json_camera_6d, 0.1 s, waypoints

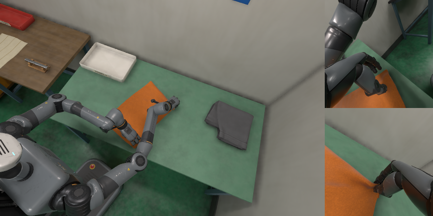R 72 -26 1273, 7 28 96, 70 -70 15, 0, tips 16 35 124, 24 51 125, 6 52 124, -13 47 121. L -202 199 1107, -8 44 90, -80 -56 20, 46, tips 17 -15 124, 26 -78 125, 6 -78 125, -15 -78 121. Base. Camera 1162, 8 -44 -90
{"right": {"position": [0.072, -0.026, 1.273], "rotation": [-0.708, -0.660, 0.252, 0.702, -0.695, 0.152], "gripper": 0.000, "thumb": [0.016, 0.035, 0.124], "index": [0.024, 0.051, 0.125], "middle": [0.006, 0.052, 0.124], "ring": [-0.013, 0.047, 0.121]}, "left": {"position": [-0.202, 0.199, 1.107], "rotation": [-0.593, 0.700, -0.397, -0.801, -0.563, 0.203], "gripper": 0.046, "thumb": [0.017, -0.015, 0.124], "index": [0.026, -0.078, 0.125], "middle": [0.006, -0.078, 0.125], "ring": [-0.015, -0.078, 0.121]}, "base": [0.000, 0.000, 0.000]}

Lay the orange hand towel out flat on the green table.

{"right": {"position": [0.072, -0.031, 1.266], "rotation": [-0.700, -0.668, 0.254, 0.701, -0.711, 0.062], "gripper": 0.000, "thumb": [0.020, 0.066, 0.110], "index": [0.022, 0.033, 0.117], "middle": [0.006, 0.044, 0.120], "ring": [-0.013, 0.048, 0.120]}, "left": {"position": [-0.219, 0.173, 1.095], "rotation": [-0.470, 0.775, -0.422, -0.879, -0.455, 0.143], "gripper": 0.046, "thumb": [0.017, -0.015, 0.124], "index": [0.027, -0.078, 0.125], "middle": [0.006, -0.078, 0.125], "ring": [-0.015, -0.078, 0.121]}, "base": [-0.001, 0.000, 0.000]}
